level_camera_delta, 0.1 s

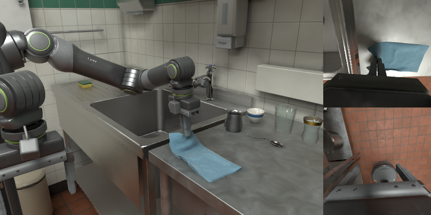R -240 315 402, 0 100 0, -81 0 -59, 110. L 71 346 759, 8 100 0, 52 -4 -85, 2. Camera 1307, -1 32 95, 100 3 0

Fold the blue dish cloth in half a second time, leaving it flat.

R500500500500500500500 L508481487500500500498
